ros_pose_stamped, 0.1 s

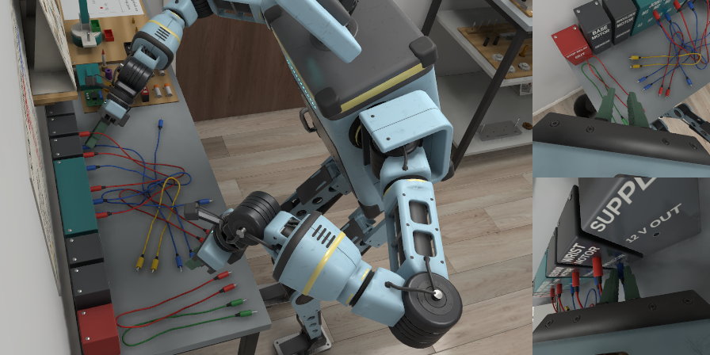R 607 -231 40, 65 43 -62, 0 -82 -57, 11. L 468 277 183, 37 -33 -87, -67 -74 -1, 23. Base. Camera 668 899 1110, -32 -62 -72, -94 33 13
right_pose: {position: {x: 0.6072, y: -0.2310, z: 0.0403}, orientation: {x: -0.895, y: 0.106, z: -0.331, w: 0.281}}
right_gripper: {position: 0.0107}
left_pose: {position: {x: 0.4685, y: 0.2774, z: 0.1827}, orientation: {x: 0.901, y: -0.351, z: 0.238, w: 0.090}}
left_gripper: {position: 0.0228}
base: {forward: 0.0000, left: 0.0000, turn_left: 0.000}

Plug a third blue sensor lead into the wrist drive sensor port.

right_pose: {position: {x: 0.6185, y: -0.2318, z: 0.0412}, orientation: {x: -0.893, y: 0.108, z: -0.337, w: 0.279}}
right_gripper: {position: 0.0004}
left_pose: {position: {x: 0.4699, y: 0.2774, z: 0.1814}, orientation: {x: 0.902, y: -0.351, z: 0.237, w: 0.090}}
